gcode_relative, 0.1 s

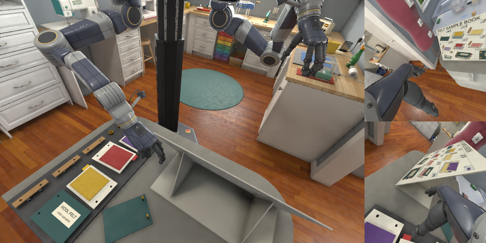R 532 -175 96, 0 1 -100, 68 73 0, 96, tips 15 -12 123, 24 106 124, 6 106 125, -10 41 66, -21 39 60. L 451 348 377, 0 0 -100, -100 0 0, 96, tips 15 12 123, 21 -106 124, 4 -106 125, -13 -107 122, -28 -104 102. Base. Camera 901 -167 597, -70 20 -69, 21 97 7

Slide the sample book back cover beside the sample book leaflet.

T1 G91 G1 X7.8 Y2.0 Z-12.2
